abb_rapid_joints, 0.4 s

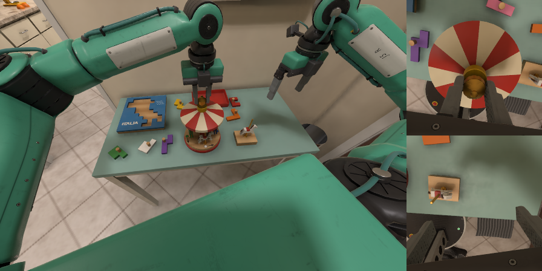R joints 67 84 -38 125 -74 115 -136, 385 -431 239, 0 0 -100, 0 -100 0, 110. L joints 98 -4 -78 88 97 -102 80, 468 -161 223, 2 1 -100, -22 -97 -1, 28. Torso joints 516. Camera 123 -30 518, 55 -22 -81, -37 -93 0
T_ROB_R: MoveAbsJ [67.2,83.7,-38.3,125.3,-74.4,114.8,-136.1], vmax, fine, tool0;
T_ROB_R: g_MoveTo 110.0;
T_ROB_L: MoveAbsJ [98.5,-3.8,-78.4,88.1,96.8,-101.5,80.5], vmax, fine, tool0;
T_ROB_L: g_MoveTo 28.4;
Set_torso [516.3];

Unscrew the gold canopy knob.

T_ROB_L: MoveAbsJ [98.2,-3.8,-78.7,88.3,96.6,-101.4,80.6], vmax, fine, tool0;
T_ROB_L: g_MoveTo 26.3;
